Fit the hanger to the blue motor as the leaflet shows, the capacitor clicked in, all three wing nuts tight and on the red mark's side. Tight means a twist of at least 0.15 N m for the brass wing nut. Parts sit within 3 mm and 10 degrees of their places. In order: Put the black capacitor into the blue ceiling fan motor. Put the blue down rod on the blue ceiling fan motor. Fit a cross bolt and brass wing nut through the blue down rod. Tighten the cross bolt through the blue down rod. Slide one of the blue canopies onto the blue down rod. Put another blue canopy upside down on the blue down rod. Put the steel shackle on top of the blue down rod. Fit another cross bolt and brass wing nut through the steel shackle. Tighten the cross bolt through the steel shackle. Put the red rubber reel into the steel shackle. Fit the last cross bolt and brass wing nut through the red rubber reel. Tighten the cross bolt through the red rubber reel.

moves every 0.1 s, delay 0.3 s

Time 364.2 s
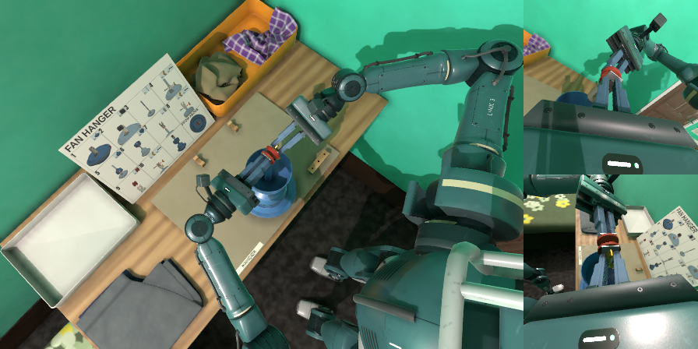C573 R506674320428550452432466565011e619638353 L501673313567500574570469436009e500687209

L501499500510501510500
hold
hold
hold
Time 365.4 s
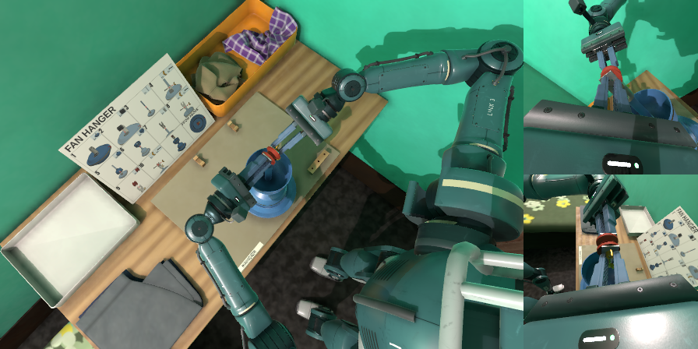C573 R506674320429550451432466565011e619638352 L500673313567500574537587466010e503688211

hold
L501499500499500499514
L501499500499500499509
L501500500
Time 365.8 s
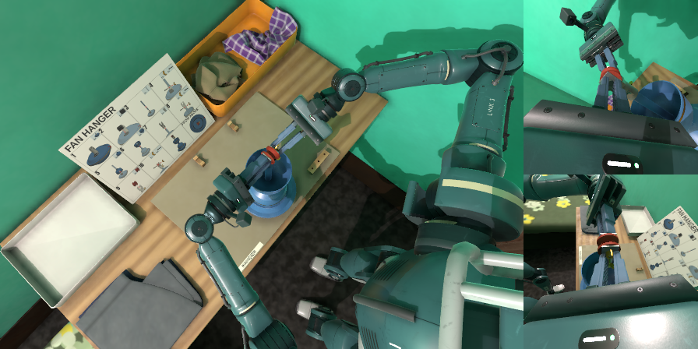C573 R506674320429550451432466565011e619638353 L501673313567500574529592474009e504688211

hold
hold
L501500501490501489500e496498498
L501500501476500474500
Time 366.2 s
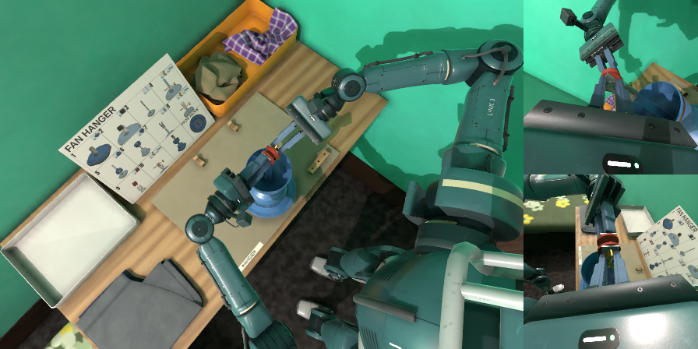C573 R506674320428550452432466565011e619638353 L501672313567500574529592474018e504688211

L500500500466500464500
L500500500464500461500
L500500500464500461500
L500501501464500462500
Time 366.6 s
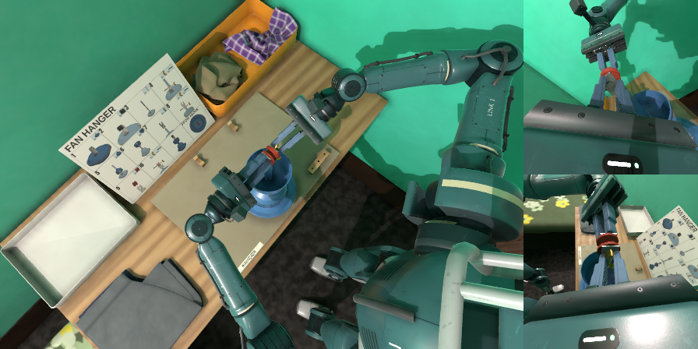C573 R506674321428550452432466565011e619639352 L501673313568500574549575455018e502688210

L500500501464500461500e494497496
L500500501464499461500
L500501500464499461500
L500500500464500461500
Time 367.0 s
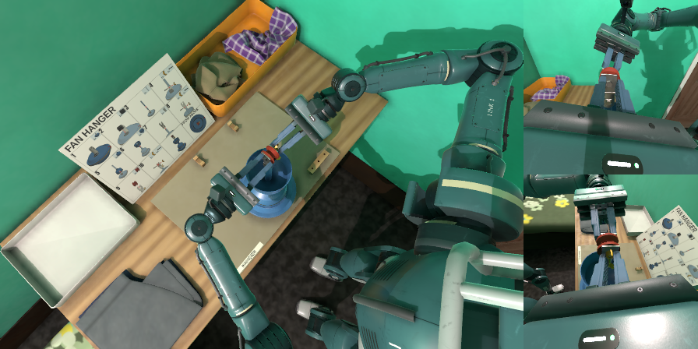C573 R505674321428550452432466565011e619639353 L501672313568500573572518433018e501687210

L501499500464500461500
L501499500464500461500
L501500500464500461500e494496496
L500500501464500461500
